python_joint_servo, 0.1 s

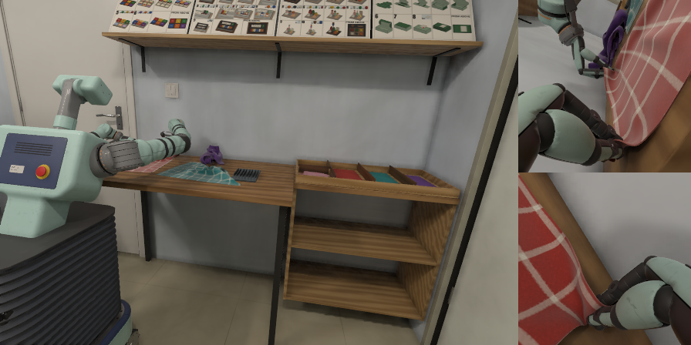R joints 108 43 -59 56 95 -80 41, 787 -127 822, -3 -1 -100, 95 31 -3, 0, tips 13 38 105, 19 42 106, 5 37 104. L joints 90 36 -11 46 119 -91 -55, 779 134 822, 37 -38 -85, 0 91 -41, 0, tips 12 -33 105, 17 -39 104, 4 -39 106. Torso joints 52. Base. Camera -658 -837 1158, 95 13 -27, 15 -99 6
right.servo_j([1.893, 0.758, -1.032, 0.979, 1.652, -1.400, 0.724])
right.gripper.move(0.000)
right.move_thumb(0.013, 0.038, 0.105)
right.move_index(0.019, 0.042, 0.106)
right.move_middle(0.005, 0.037, 0.104)
left.servo_j([1.572, 0.621, -0.196, 0.803, 2.069, -1.583, -0.965])
left.gripper.move(0.000)
left.move_thumb(0.012, -0.033, 0.105)
left.move_index(0.017, -0.039, 0.104)
left.move_middle(0.004, -0.039, 0.106)
torso.move(0.052)
base.move(0.000, 0.000, 0.000)

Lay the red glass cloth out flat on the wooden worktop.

right.servo_j([1.892, 0.759, -1.031, 0.976, 1.653, -1.400, 0.720])
right.move_thumb(0.013, 0.043, 0.102)
right.move_index(0.018, 0.038, 0.103)
right.move_middle(0.004, 0.040, 0.104)
left.servo_j([1.567, 0.624, -0.195, 0.812, 2.066, -1.578, -0.963])
left.move_thumb(0.013, -0.041, 0.102)
left.move_index(0.018, -0.040, 0.104)
left.move_middle(0.004, -0.041, 0.104)
